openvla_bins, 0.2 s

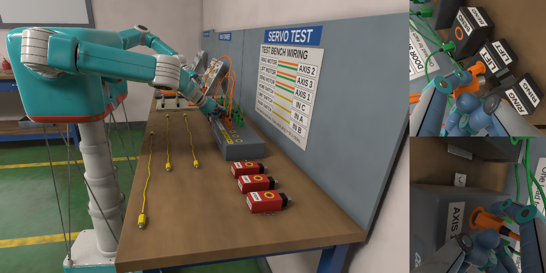R 77 -93 1113, 68 48 55, 72 -29 -63, 0, tips 0 26 78, 28 0 124, 0 28 123, 16 0 92. L -25 -257 1307, 58 81 -10, -81 58 -1, 0, tips 0 -26 79, 17 0 126, 0 -19 126, 15 0 92. Base. Camera 1256, 0 -92 -39

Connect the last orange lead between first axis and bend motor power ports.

129 125 127 128 128 128 0 128 128 128 128 128 128 128 128 128 128 128 128 128 128 128 128 128 128 0 128 128 128 128 128 128 128 128 128 128 128 128 128 128 128
